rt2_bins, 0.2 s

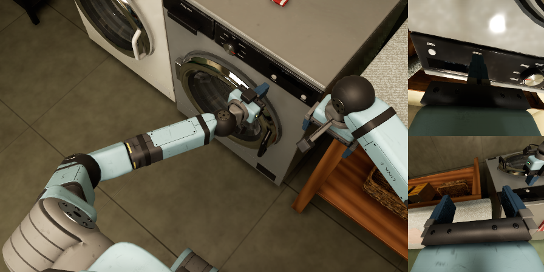R 585 80 965, 0 0 -100, 0 100 0, 94. L 708 321 746, 99 -9 -14, 9 100 0, 0. Camera 103 24 1836, 32 28 -91, 65 -76 -1

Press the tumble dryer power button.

0 128 128 128 128 128 128 0 131 128 130 128 128 128 254
